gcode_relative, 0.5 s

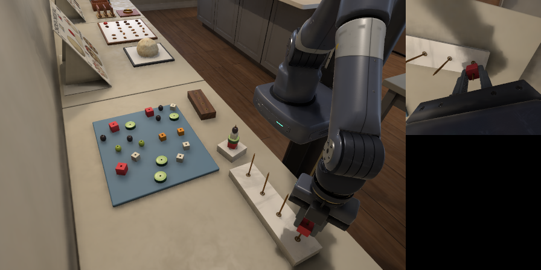R 370 414 91, 0 0 -100, -47 88 0, 26. Base. Camera 714 554 590, -35 -66 -66, -90 43 5

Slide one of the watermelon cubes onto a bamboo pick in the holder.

G91 G1 X-0.2 Y0.1 Z-12.9 A0.0 B0.0 C0.0 S22.8
